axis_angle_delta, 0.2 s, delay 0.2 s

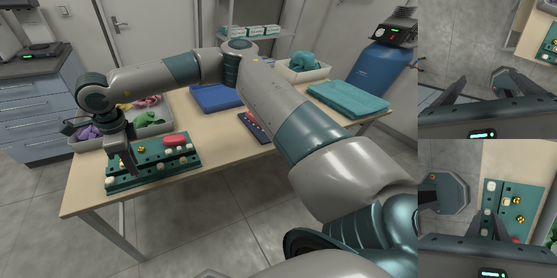R 527 25 78, 0 0 -100, 99 -12 0, 31. L 440 423 264, 0 0 -100, 33 -94 0, 128. Base. Head -28 44. Camera 128 -36 515, 64 -34 -69, -46 -89 0

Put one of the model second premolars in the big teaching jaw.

right position: 0.1 0.1 -2.6; rotation: -0.05 0.20 0.98 0.5
left position: 0.0 0.0 0.0
base: 0.0 0.0 0.0
head: 0.1 0.0
